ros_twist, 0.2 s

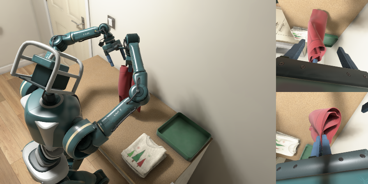R 498 -28 380, 10 9 -99, 76 64 14, 4. L 512 92 366, 4 -58 -82, 100 -1 5, 90. Base. Camera -205 -701 1097, 56 48 -67, 70 -71 9

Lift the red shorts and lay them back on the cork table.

right_twist: {linear: {x: 0.000, y: 0.000, z: 0.000}, angular: {x: 0.00, y: 0.00, z: 0.00}}
right_gripper: {position: 0.000}
left_twist: {linear: {x: 0.000, y: 0.000, z: 0.000}, angular: {x: 0.00, y: 0.00, z: 0.00}}
left_gripper: {position: 0.090}
cmd_vel: {linear: {x: 0.000, y: 0.000}, angular: {z: 0.00}}
